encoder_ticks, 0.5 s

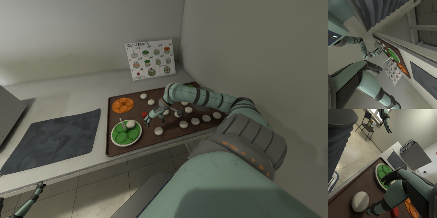R joints 4 66 -9 129 104 -78 -2, 321 -257 1083, 1 0 -100, 46 89 0, 68, tips 13 -1 105, 18 79 105, 3 79 105. L joints -8 74 -16 127 -37 27 0, 368 223 1141, 90 -38 -21, 39 92 0, 81, tips 13 10 103, 18 -89 104, 3 -90 105. Torso joints 417. Base. Head -44 47. Camera 51 -55 1550, 49 -47 -73, -69 -72 0
2090,2803,1947,3519,3231,1162,2029,68,13,-1,105,18,79,105,3,79,105,1956,2895,1869,3489,1631,2350,2048,81,13,10,103,18,-89,104,3,-90,105,417,0,0,2048,1550,2580

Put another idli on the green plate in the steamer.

2063,2781,1925,3474,3280,1142,1869,68,13,-1,105,18,80,105,3,80,105,1955,2897,1871,3491,1632,2349,2049,81,13,10,103,18,-89,104,3,-89,105,417,0,0,2048,1551,2580
